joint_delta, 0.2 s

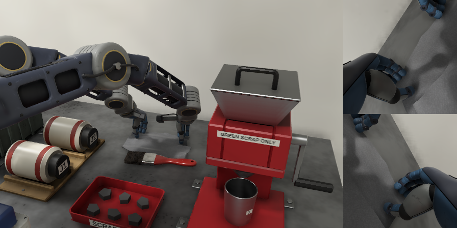R joints 18 81 -15 48 -112 -37 94, 883 -346 13, 1 0 -100, 95 31 1, 31, tips 13 17 104, 18 61 105, 4 61 105, -10 62 102. L joints -20 82 22 47 -69 29 66, 867 -196 13, 0 0 -100, -99 12 0, 24, tips 13 -22 104, 18 -58 105, 3 -60 105, -11 -59 102. Torso joints 664. Camera -31 -596 580, 85 27 -45, 30 -95 1

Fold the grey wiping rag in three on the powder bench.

R500502499499499500500501t500500500i500500500m499500500r500500500 L500504500496501501498507t500505501i500497500m500498500r500498500
